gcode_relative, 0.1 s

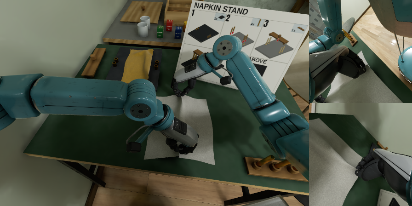R 534 -200 41, 0 1 -100, 33 94 1, 0, tips 17 42 122, 21 55 125, 4 52 123. L 323 -123 40, 0 -1 -100, 36 93 -1, 0, tips 17 -41 122, 21 -55 125, 4 -54 124. Base. Head -12 52. Camera 177 -16 471, 61 -13 -79, -21 -98 0

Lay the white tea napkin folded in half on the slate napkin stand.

T1 G91 G1 X0.4 Y0.3 Z13.1 A0.0 B0.0 C0.0 S0.5
T2 G91 G1 X0.1 Y-0.1 Z13.2
T2 M100 (thumb) 0.1 -1.0 -0.6
T2 M100 (middle) -0.2 1.1 -0.3
